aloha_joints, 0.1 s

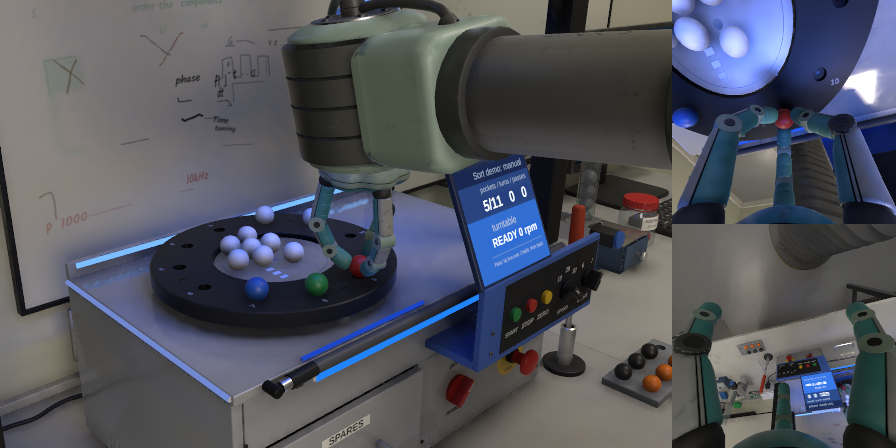R joints 106 9 -77 104 -114 125 145, 382 27 270, 0 0 -100, 0 100 0, 142, tips 0 -82 147, 71 41 147, -71 41 147. L joints 78 49 -75 58 -136 108 -59, 589 472 53, 3 2 -100, 85 -53 2, 17, tips 0 17 146, 15 -8 145, -15 -8 146. Torso joints 454. Camera -155 483 376, 93 2 -36, 3 -100 1
[1.365, 0.859, -1.309, 1.012, -2.368, 1.891, -1.025, 0.12, 0.000, 0.017, 0.146, 0.015, -0.008, 0.145, -0.015, -0.008, 0.146, 1.857, 0.165, -1.350, 1.822, -1.991, 2.179, 2.526, 1.00, 0.000, -0.082, 0.147, 0.071, 0.041, 0.147, -0.071, 0.041, 0.147, 0.454]

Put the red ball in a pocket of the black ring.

[1.365, 0.854, -1.309, 1.001, -2.367, 1.888, -1.030, 0.02, 0.000, 0.006, 0.141, 0.001, -0.001, 0.138, 0.000, 0.000, 0.138, 1.857, 0.165, -1.350, 1.821, -1.991, 2.179, 2.526, 1.00, 0.000, -0.082, 0.147, 0.071, 0.041, 0.147, -0.071, 0.041, 0.147, 0.454]
